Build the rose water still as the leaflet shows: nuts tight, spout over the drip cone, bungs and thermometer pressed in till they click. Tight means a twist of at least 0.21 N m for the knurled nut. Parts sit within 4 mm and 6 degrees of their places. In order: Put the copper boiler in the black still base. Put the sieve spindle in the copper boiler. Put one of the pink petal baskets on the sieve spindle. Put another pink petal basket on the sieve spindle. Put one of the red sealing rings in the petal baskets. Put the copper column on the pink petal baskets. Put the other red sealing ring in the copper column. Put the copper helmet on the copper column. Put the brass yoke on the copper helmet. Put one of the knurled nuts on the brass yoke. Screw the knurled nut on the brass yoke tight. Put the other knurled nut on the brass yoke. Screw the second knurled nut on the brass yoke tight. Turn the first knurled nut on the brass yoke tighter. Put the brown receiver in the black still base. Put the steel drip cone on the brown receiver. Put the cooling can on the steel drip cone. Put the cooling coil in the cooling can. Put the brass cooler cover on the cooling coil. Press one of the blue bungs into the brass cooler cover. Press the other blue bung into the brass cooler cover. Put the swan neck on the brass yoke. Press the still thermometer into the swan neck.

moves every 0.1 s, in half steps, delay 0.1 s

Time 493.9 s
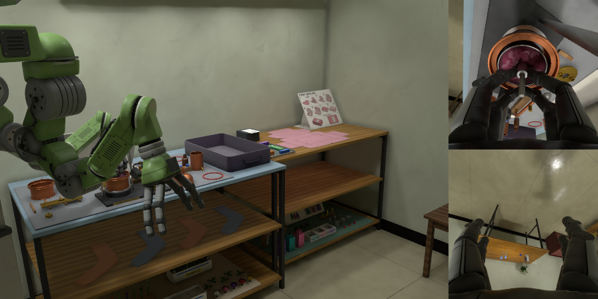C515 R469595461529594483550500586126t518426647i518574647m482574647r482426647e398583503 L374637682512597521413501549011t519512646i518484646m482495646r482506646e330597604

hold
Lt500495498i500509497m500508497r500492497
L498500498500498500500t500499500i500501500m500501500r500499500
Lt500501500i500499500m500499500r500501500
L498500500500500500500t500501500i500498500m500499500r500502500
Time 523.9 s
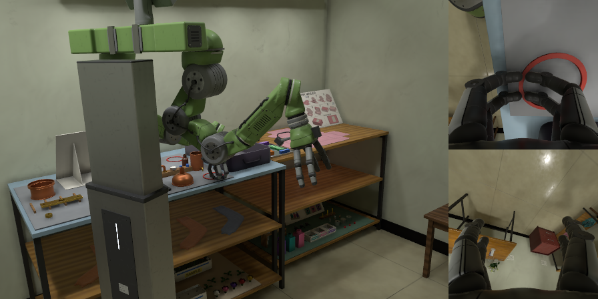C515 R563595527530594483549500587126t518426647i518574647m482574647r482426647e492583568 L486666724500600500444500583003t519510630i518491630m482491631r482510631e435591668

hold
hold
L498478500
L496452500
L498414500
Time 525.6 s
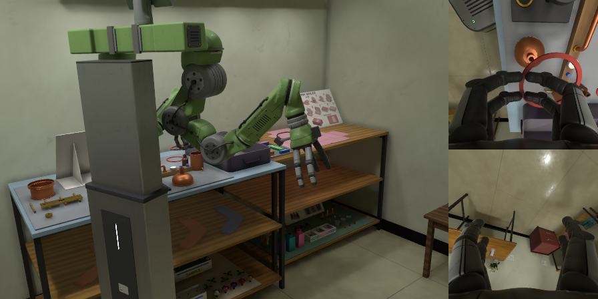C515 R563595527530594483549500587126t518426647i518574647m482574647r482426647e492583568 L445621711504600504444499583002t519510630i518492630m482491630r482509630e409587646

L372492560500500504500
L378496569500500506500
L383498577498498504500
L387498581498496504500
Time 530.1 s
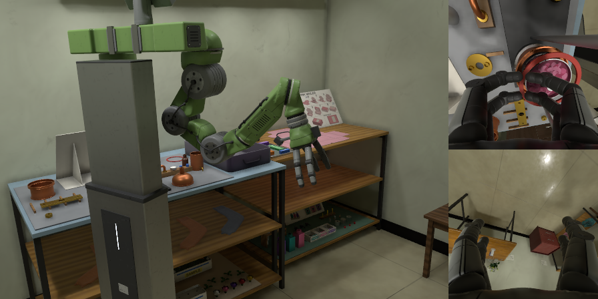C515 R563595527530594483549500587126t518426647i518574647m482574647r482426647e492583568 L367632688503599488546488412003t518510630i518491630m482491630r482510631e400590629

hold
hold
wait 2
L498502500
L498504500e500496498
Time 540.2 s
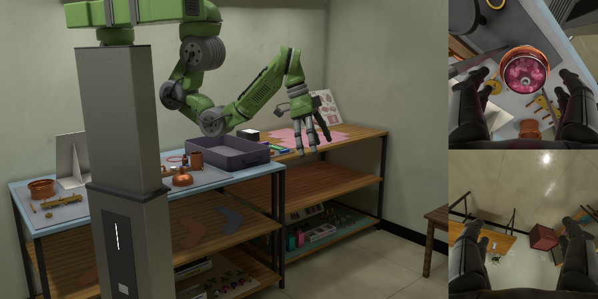C515 R563573527530594483549500587126t518426647i518574647m482574647r482426647e492561568 L373627679500600500481500402120t518569647i518433648m482433648r482568648e410573612

hold
hold
L498516498
L496532494
L494542494
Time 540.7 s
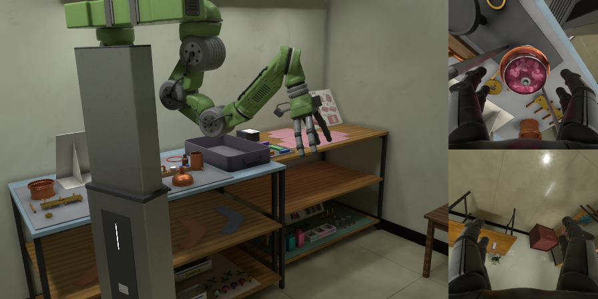C515 R563573527530594483549500587126t518426647i518574647m482574647r482426647e492561568 L373628679500600500481500402124t518571647i518430647m482430647r482571646e410573612

L496538496
L498524498
hold
hold
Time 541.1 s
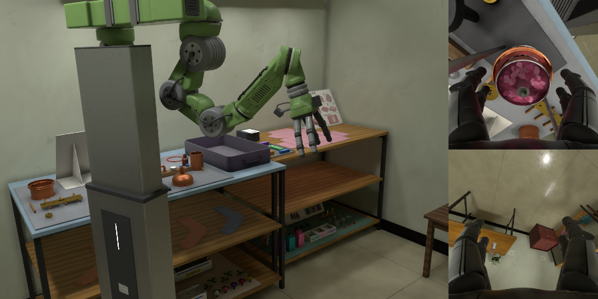C515 R563573527530594483549500587126t518426647i518574647m482574647r482426647e492561568 L372635678500600500481500402124t518571647i518430647m482430647r482571646e411575611

L498500500
Lt500496500i500503500m500502500r500497500
L498500500500498500500t500491500i500508500m500508500r500491500
L498502500t500488500i500512500m500512500r500488500
Lt500490500i500511500m500511500r500488500
Lt500493500i500504500m500504500r500495500
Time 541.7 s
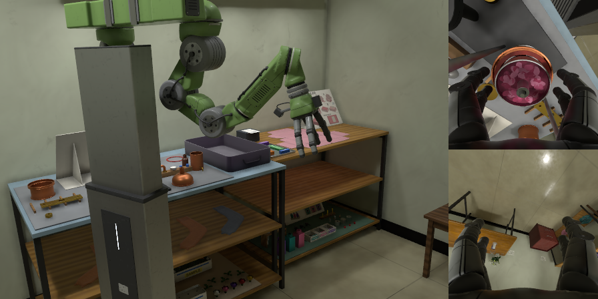C515 R563573527530594483549500587126t518426647i518574647m482574647r482426647e492561568 L372636678500600500482500402108t518562647i518438647m482437647r482562647e411575611

Li500504500m500504500r500496500
Lt500505500i500505500m500505500r500495500
Lt500502501i500509501m500509501r500491501
L498500500t500499500i500501500m500501500r500499500
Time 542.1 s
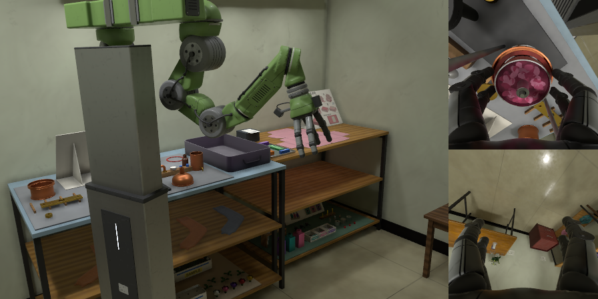C515 R563573527530594483549500587126t518426647i518574647m482574647r482426647e492561568 L372636678500600500482500402096t518556647i518444647m482444647r482555647e411575611

Lt500497500i500504500m500502500r500496500
Lt500495500i500508500m500506500r500492500
hold
Lt500499500i500499500m500499500r500502500
Lt500504499i500496500m500495499r500505500
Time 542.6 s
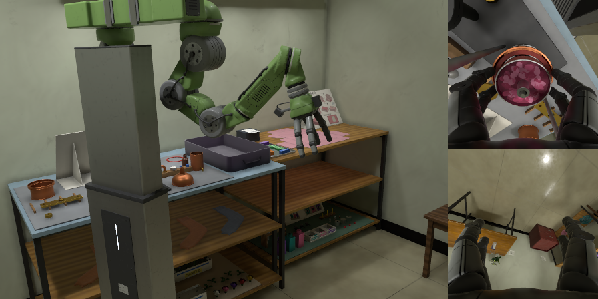C515 R563573527530594483549500587126t518426647i518574647m482574647r482426647e492561568 L372636678500600500482500402092t518554647i518446647m482446647r482553646e411575611

Lt500510499i500490500m500488499r500512500
L498498500t500513500i500485500m500484500r500516500
Lt500514501i500484500m500484500r500516500
L500496500
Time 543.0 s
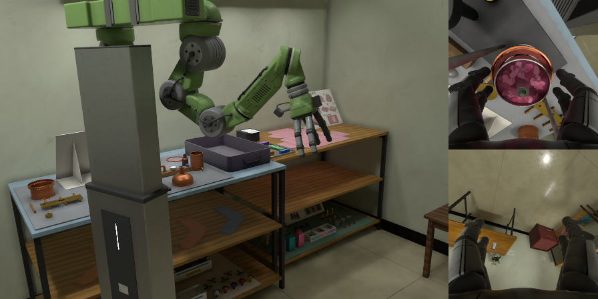C515 R563573527530594483549500587126t518426647i518574647m482574647r482426647e492561568 L372636678500600500482500402116t518565647i518433647m482433647r482567647e411575611

L498480500t500504500
L496460500t500503499
L498448500
L500448502
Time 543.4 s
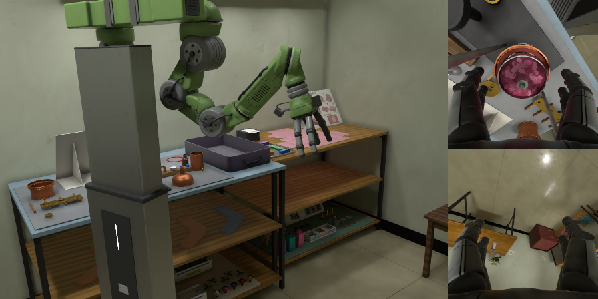C515 R563573527530594483549500587126t518426647i518574647m482574647r482426647e492561568 L371630677500600500482500402126t518573647i518426647m482426646r482574647e411574612

L500468502
L498488502
hold
hold
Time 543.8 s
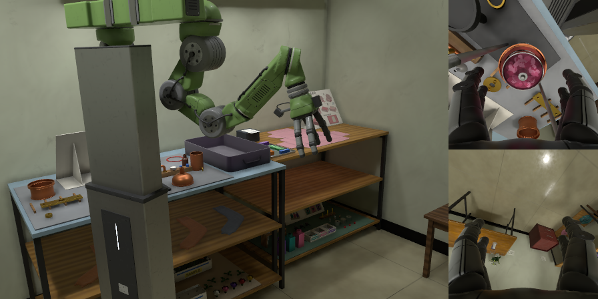C515 R563573527530594483549500587126t518426647i518574647m482574647r482426647e492561568 L372625678500600500482500402126t518574646i518426647m482426646r482574647e411572612

L500482500t500497500i500503500m500503500r500497500
L500462498t500496501i500505502m500505502r500495502
L500442498t500494502i500508503m500508503r500492503
L500434500502502502500t500499500i500499500m500501500r500499500
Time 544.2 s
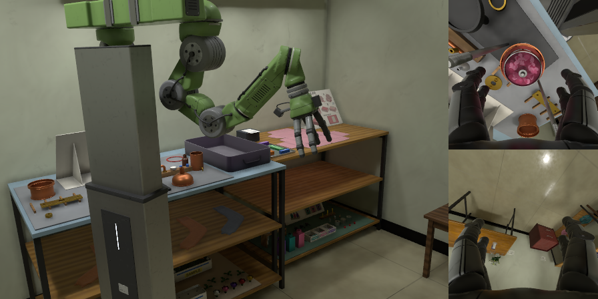C515 R563573527530594483549500587126t518426647i518574647m482574647r482426647e492561568 L372620678500600500482500402126t518571647i518429648m482429647r482571647e410571612

L498450502504502502500t500497501i500504501m500505501r500495501
L494472500506504502500t500498501i500504501m500504501r500496501
L476484493504520502500t500501499i500498498m500498498r500502498e508498504
L453486485502540504500t500500499i500498499m500499499r500501499e507498518
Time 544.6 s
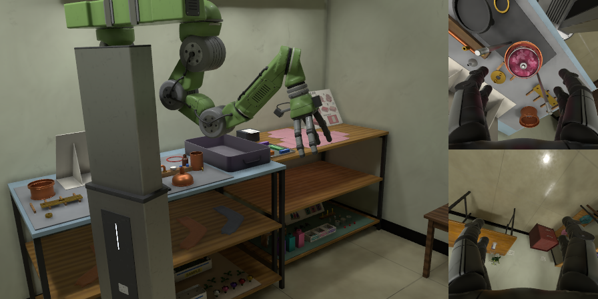C515 R563573527530594483549500587126t518426647i518574647m482574647r482426647e492561568 L371610677498600503479503402118t518568648i518433649m482434649r482566649e411568612

L427482480498558502500t500497500i500502500m500503500r500497500e500490536
L417480477494570500500t500502499i500498499m500497499r500503499
L433482480494574500500
L461486488494574500500
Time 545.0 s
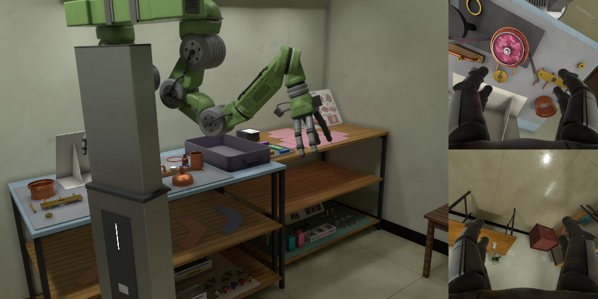C515 R563573527530594483549500587126t518426647i518574647m482574647r482426647e492561568 L357607673499600503440502420120t518568647i518432648m482433648r482567648e411565619

L494492498496572502500e496494504
L526500506498574502500e503502490
L557508517498580502500e508512474
L577514525498582500500
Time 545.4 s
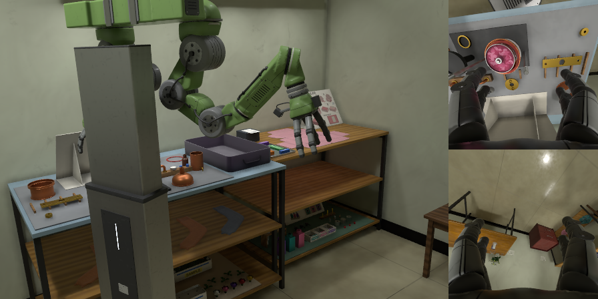C515 R563573527530594483549500587126t518426647i518574647m482574647r482426647e492561568 L357605673500600501408500461125t518571646i518430647m482430647r482570647e409563620

L575532527500570500500
L559550522500552498500
L533576514500530498500
L514590507502514498500
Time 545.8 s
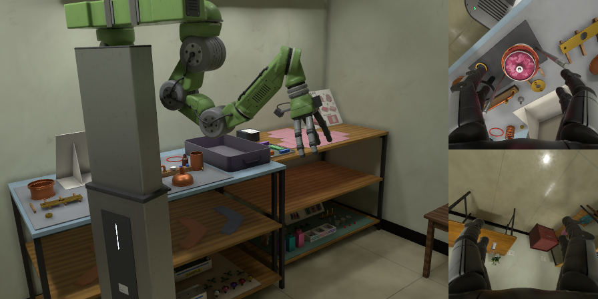C515 R563573527530594483549500587126t518426647i518574647m482574647r482426647e492561568 L371613678499600500400499506125t518571646i518430647m482430647r482570647e410565614

L502582502
L500560500
L498532498
hold
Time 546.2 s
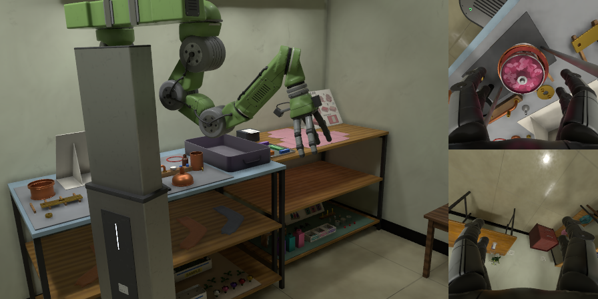C515 R563573527530594483549500587126t518426647i518574647m482574647r482426647e492561568 L372628678500600500400500510125t518571646i518429647m482430647r482570647e410572612

hold
hold
hold
L500514500
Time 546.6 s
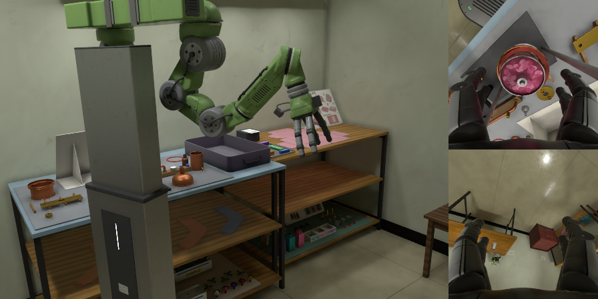C515 R563573527530594483549500587126t518426647i518574647m482574647r482426647e492561568 L372629678500600501400500509125t518571646i518429647m482430647r482570647e411572612

L502528500498498500500
L502534500
L500532500
L498520500
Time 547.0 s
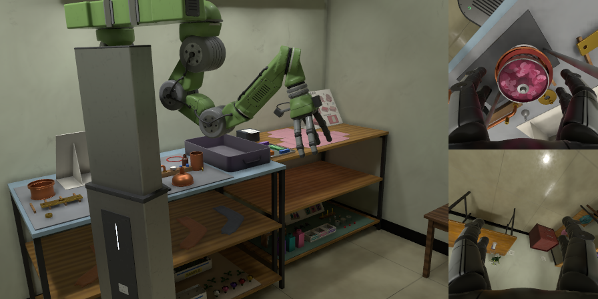C515 R563573527530594483549500587126t518426647i518574647m482574647r482426647e492561568 L373634678500600500400500508125t518571646i518429647m482430647r482570647e411574611

L498508500
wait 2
L500500500t500493500i500505500m500506500r500495500
Lt500487500i500510500m500511500r500489500
Lt500487500i500511500m500512500r500489500
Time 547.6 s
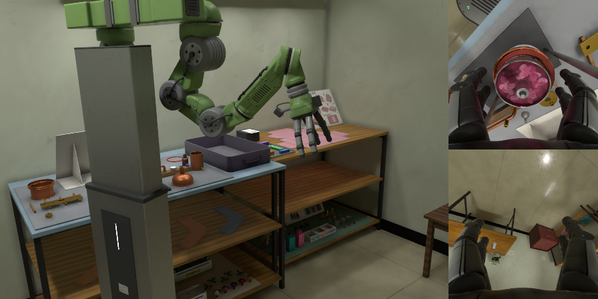C515 R563573527530594483549500587126t518426647i518574647m482574647r482426647e492561568 L373636678500600500400500508118t518567647i518432647m482433647r482568647e411575611

L500498500t500492500i500510500m500510500r500490500
Lt500496500i500503500m500504500r500496500
L498498500t500498500i500503500m500503500r500496500
Lt500505500i500503500m500504500r500497500
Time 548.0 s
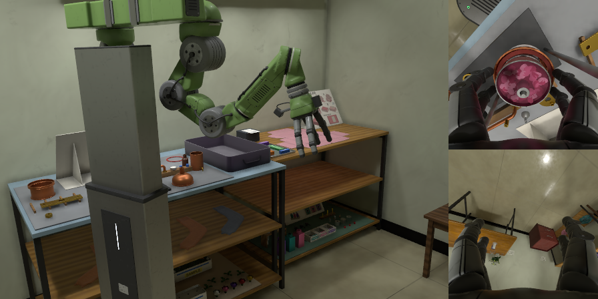C515 R563573527530594483549500587126t518426647i518574647m482574647r482426647e492561568 L373636678500600500400500508097t518556647i518442647m482444647r482557647e411575611

Lt500501501i500509500m500509500r500491500
Lt500499500i500502500m500500499r500499500
Lt500495500i500503500m500503500r500496500
Lt500498500i500497500m500495500r500504500
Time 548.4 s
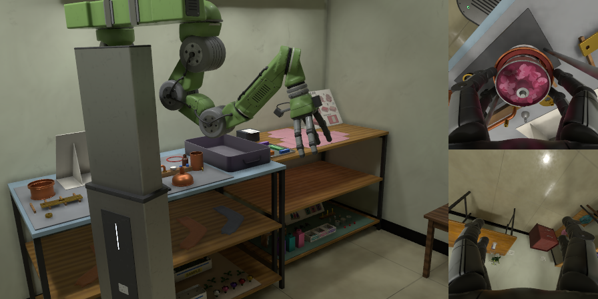C515 R563573527530594483549500587126t518426647i518574647m482574647r482426647e492561568 L373635678500600500400500508092t518556647i518448647m482449646r482552647e411575611

hold
Lt500502499i500496499m500495500r500505499
Lt500507500i500491500m500491500r500509500
Lt500510500i500487500m500487500r500513500
L498502500t500516500i500483500m500483500r500517500
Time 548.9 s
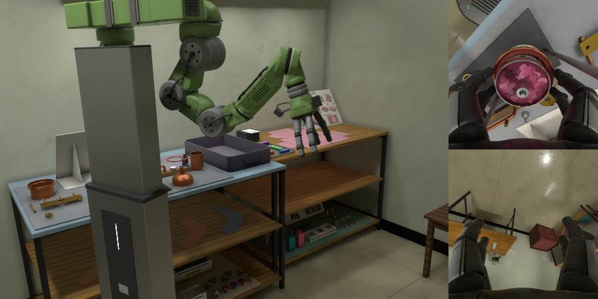C515 R563573527530594483549500587126t518426647i518574647m482574647r482426647e492561568 L373635678500600500400500508102t518559647i518441647m482441647r482559647e411575611

L498498500t500511501
L498478502
L498456502t500503500
L496438500t500502499
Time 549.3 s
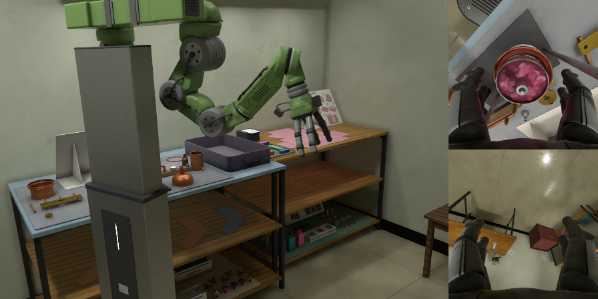C515 R563573527530594483549500587126t518426647i518574647m482574647r482426647e492561568 L372633678500600500400500508126t518573648i518426647m482426647r482574647e411574612

L490432499500502500500t500501499
L471446508498504500500
L447468519498508502500
L412484533496514502500
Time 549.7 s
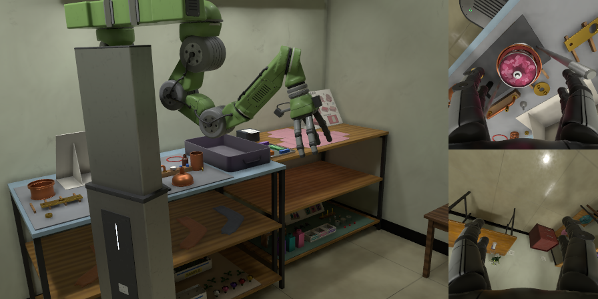C515 R563573527530594483549500587126t518426647i518574647m482574647r482426647e492561568 L369621679500600500401500510126t518574647i518426647m482426647r482574647e410571614

L383490541496518502500
L367494540496520504500
L364498530496520504500
L361502512498518504500
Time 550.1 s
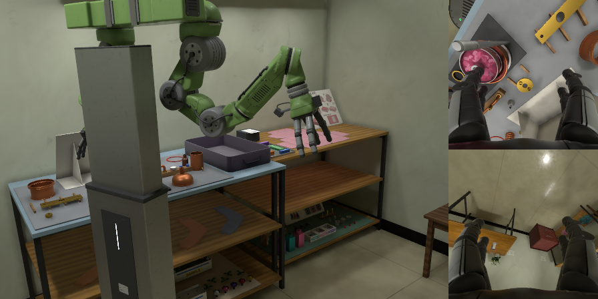C515 R563573527530594483549500587126t518426647i518574647m482574647r482426647e492561568 L345619686499600497403499523126t518574647i518426647m482426647r482574647e399570630

L360508494498516504500
L363516484498518506500
L369522484496522506500
L374538492496528506500
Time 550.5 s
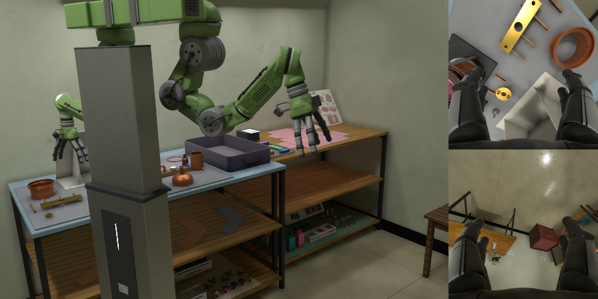C515 R563573527530594483549500587126t518426647i518574647m482574647r482426647e492561568 L317622685497600495406499535126t518574647i518426647m482426647r482574647e382568643

L382554503494532506500
L387568507494534506500
L395568508494534508500
L418554505496528506500
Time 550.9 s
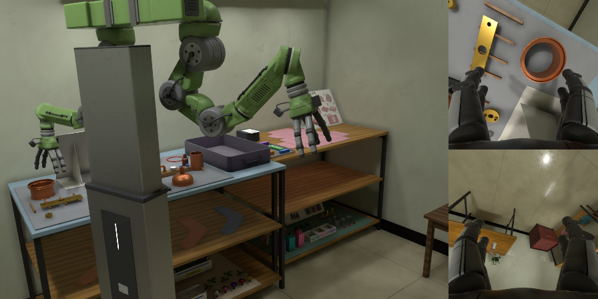C515 R562573527530594483549500587126t518426647i518574647m482574647r482426647e492561568 L292633685495599491417501555126t518574647i518426647m482426647r482574647e364566651

L444534507498520506500
L472516504
hold
hold
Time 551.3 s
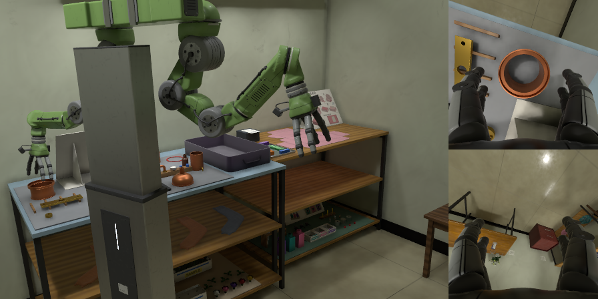C515 R562573527530594483549500587126t518426647i518574647m482574647r482426647e492561568 L281639685492599489424501565126t518574647i518426647m482426647r482574647e353562655

hold
hold
hold
L498520504
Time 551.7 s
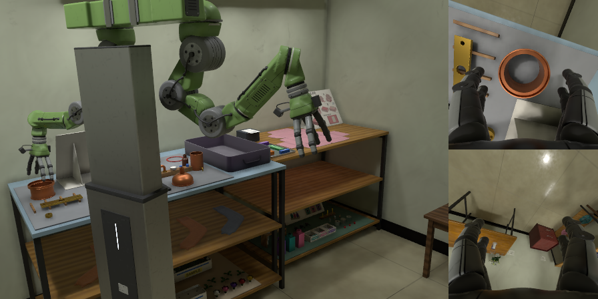C515 R562573527530594483549500587126t518426647i518574647m482574647r482426647e492561568 L282639685491599490424500565126t518574647i518426647m482426647r482574647e353563655

L498540506
L498550502
L496544500
L498528498
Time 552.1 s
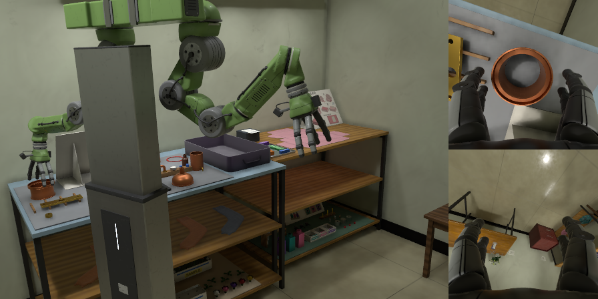C515 R562573527530594483549500587126t518426647i518574647m482574647r482426647e492561568 L281647686491599489424500565126t518574647i518426647m482426647r482574647e351563657

hold
hold
L502498498500502500500
hold
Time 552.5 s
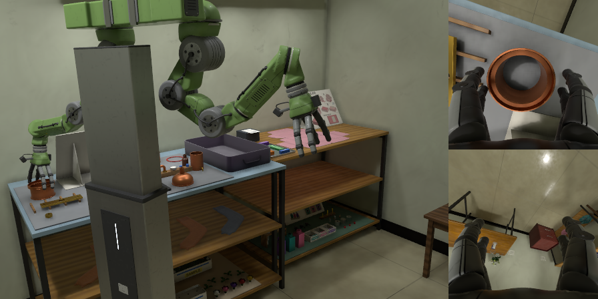C515 R562573527530594483549500587126t518426647i518574647m482574647r482426647e492561568 L281650686491599490424500565126t518574647i518426647m482426647r482574647e350564657

hold
hold
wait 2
L504498498
hold
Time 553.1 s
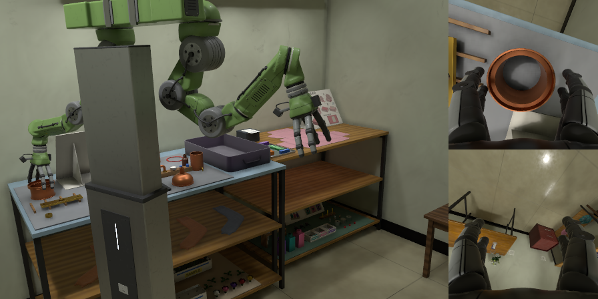C515 R562573527530594483549500587126t518426647i518574647m482574647r482426647e492561568 L281650686491599490424500565126t518574647i518426647m482426647r482574647e350563657

hold
hold
L502496500t500497500i500503500m500503500r500497500
L502496498500498500500t500491500i500508500m500508500r500492500
L502496498500500500500t500488500i500511500m500512500r500488500
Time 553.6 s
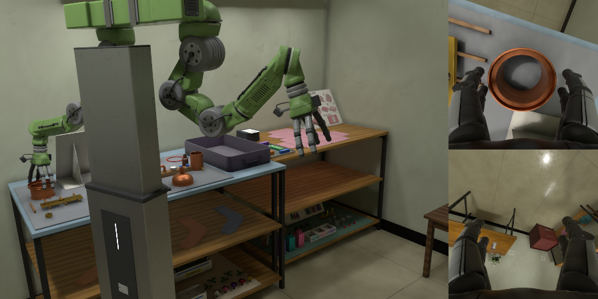C515 R562573527530594483549500587126t518426647i518574647m482574647r482426647e492561568 L281650686491599490424500565126t518573647i518427647m482427647r482573647e350564657

Lt500489500i500511500m500511500r500489500
Lt500492500i500510500m500511500r500489500
L502498500t500494500i500510500m500499500r500491500
Lt500503501i500503501m500504501r500496501
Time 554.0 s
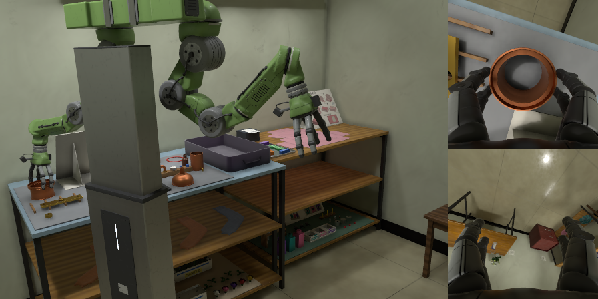C515 R562573527530594483549500587126t518426647i518574647m482574647r482426647e492561568 L281649686491599490424500565106t518561647i518439647m482438647r482561647e351564657

Lt500497502i500513502m500515502r500486502
Lt500489503i500524502m500527502r500477502
Lt500486502i500527501m500528501r500473501
Li500524501m500525501r500472501
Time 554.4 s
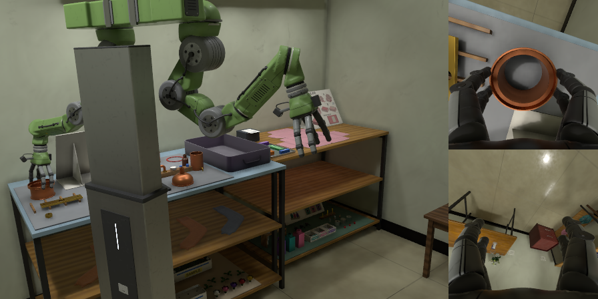C515 R562573527530594483549500587126t518426647i518574647m482574647r482426647e492561568 L281649686491599490424500565103t518561648i518442647m482441647r482560647e351564657

hold
L500496502500498500500
hold
hold
hold
